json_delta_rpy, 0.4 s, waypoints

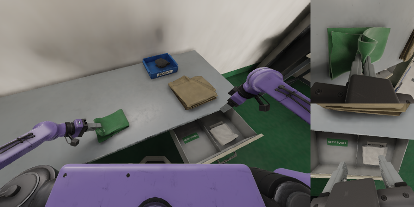R 415 -393 976, 9 0 -100, 61 -79 6, 70. L 336 337 867, 37 -58 -73, 39 -61 69, 8. Base. Head 0 57. Camera 120 0 1454, 54 0 -84, 0 -100 0

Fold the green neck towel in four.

{"right": {"position": {"x": 0.7, "y": -0.1, "z": 0.2}, "rotation": {"roll": 0.0, "pitch": 0.3, "yaw": 0.4}}, "left": {"position": {"x": -10.0, "y": 10.0, "z": -26.0}, "rotation": {"roll": -3.2, "pitch": -1.9, "yaw": 0.1}, "grip": 0.05}}
